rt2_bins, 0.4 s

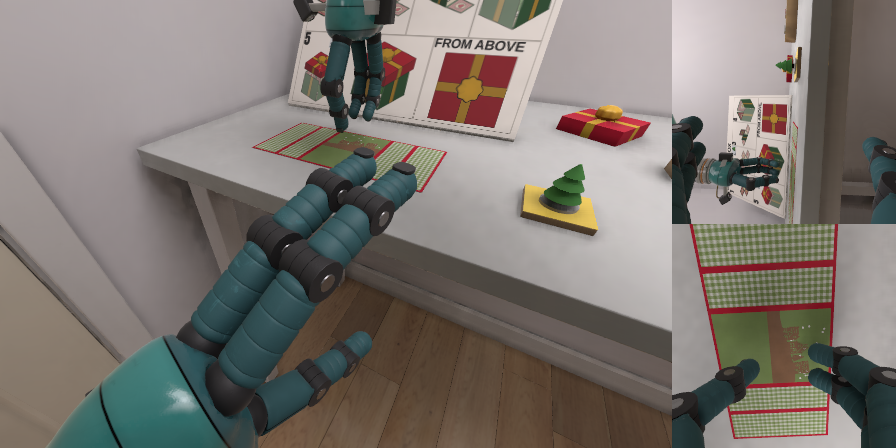R 587 45 49, 0 0 -100, 93 -37 0, 40, tips 0 -29 145, 12 28 147, -12 28 147. L 303 13 30, 80 -61 0, 0 0 -100, 126, tips 0 75 145, 12 -74 147, -12 -74 147. Base. Head 8 38. Camera 187 12 168, 78 11 -62, 14 -99 0

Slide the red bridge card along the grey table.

0 129 127 117 128 128 128 174 128 128 128 128 128 128 128 128 128 128 128 128 128 128 128 0 128 128 128 128 128 128 128 128 128 128 128 128 128 128
